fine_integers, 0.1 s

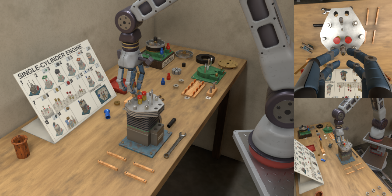R 757 -221 221, 0 0 -100, 57 82 0, 17, tips 19 -16 147, 18 17 147, -18 17 146, -18 -16 146. Base. Camera 755 753 761, -5 -85 -52, -100 6 0
75684,-22074,22095,-9346,-29993,48,1724,1879,-1644,14655,1842,1680,14677,-1842,1658,14632,-1842,-1640,14616,0,0,0

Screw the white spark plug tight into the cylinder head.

75969,-21196,22095,-991,-31408,47,1724,1880,-1628,14659,1842,1757,14688,-1842,1608,14655,-1842,-1592,14639,1,-1,0
